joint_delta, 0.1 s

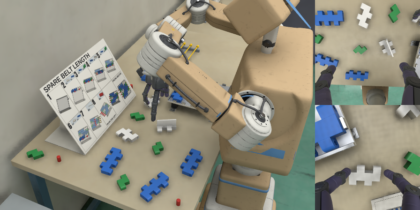R joints 102 13 -117 79 -67 15 94, 446 -182 905, -1 0 -100, 47 89 0, 68, tips 0 -43 146, 0 42 147. L joints 122 -3 -102 93 -75 30 -84, 345 40 1051, 0 0 -100, 0 -100 0, 126, tips 0 75 146, 0 -74 147. Torso joints 522. Base. Camera 20 990 1830, 26 -75 -61, -94 -33 0

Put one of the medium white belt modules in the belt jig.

R492494498487506494499500t500500500i500500500 B500500500
